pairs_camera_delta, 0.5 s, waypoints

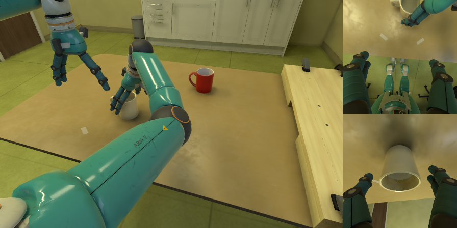R -172 -56 772, -35 58 74, -49 56 -67, 121, tips 0 -69 146, 12 69 147, -12 70 147. L -254 -90 561, 2 78 63, 96 16 -23, 126, tips 0 75 145, 12 -74 147, -12 -74 147. Camera 1239, -2 -77 -63

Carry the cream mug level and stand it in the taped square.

R: position x=+12 y=-54 z=-58 rotation rx=-0.1 ry=-0.4 rz=-0.4 grip=+5 thumb thumb_x=+0 thumb_y=-3 thumb_z=+0 index index_x=+0 index_y=+2 index_z=+0 middle middle_x=+0 middle_y=+2 middle_z=+0 | L: position x=+0 y=+0 z=+0
